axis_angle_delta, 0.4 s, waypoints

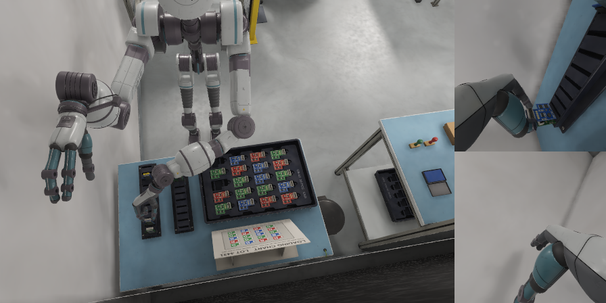R 930 -234 904, 81 0 -58, 58 -1 81, 119, tips 21 -14 152, 30 130 154, 6 130 154. L 865 -249 127, 72 9 -69, -11 99 1, 12, tips 21 -35 153, 23 -81 155, 9 -54 85. Base. Camera 1155 101 1582, -40 3 -92, 5 100 2

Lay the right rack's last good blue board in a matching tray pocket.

right position: 0.0 0.0 0.0; thumb: 0.0 0.0 0.0; index: 0.0 0.0 0.0; middle: 0.0 0.0 0.0
left position: -1.5 2.9 7.7; rotation: -0.60 0.51 0.61 6.8; gripper: 0.0; thumb: 0.1 -1.8 -0.5; index: 0.2 1.9 -0.5; middle: 0.0 0.0 -0.5
base: 0.0 0.0 0.0
